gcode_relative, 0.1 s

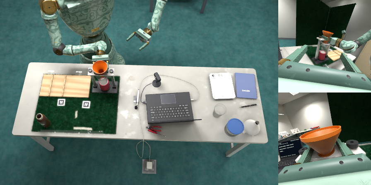R 509 -100 253, 93 -36 4, -36 -93 -1, 74. L 409 196 255, 37 -93 2, -93 -37 1, 110. Base. Camera 1413 -251 1801, -38 18 -91, 44 90 0

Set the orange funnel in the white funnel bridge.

T1 G91 G1 X-10.1 Y4.0 Z0.4
